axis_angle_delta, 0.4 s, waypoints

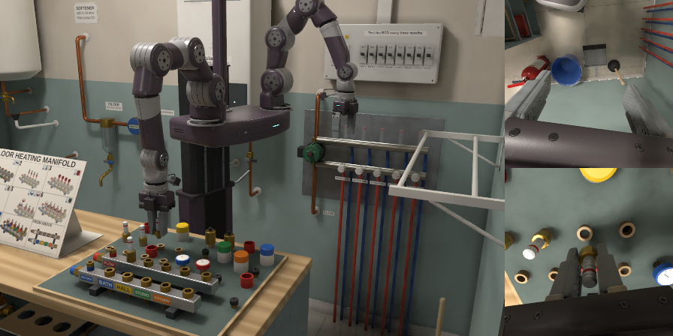R 123 -457 940, 0 0 -100, 93 36 0, 23. L 323 257 1154, 0 0 -100, 0 100 0, 94. Base. Camera 1166 -1248 1505, -62 73 -28, 76 65 0

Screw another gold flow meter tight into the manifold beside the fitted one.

right position: 4.6 -5.3 4.0; rotation: 0.00 0.00 1.00 41.2; gripper: 0.0
left position: 0.1 0.0 0.0; rotation: -0.98 -0.18 -0.02 0.1
base: 0.0 0.0 0.0
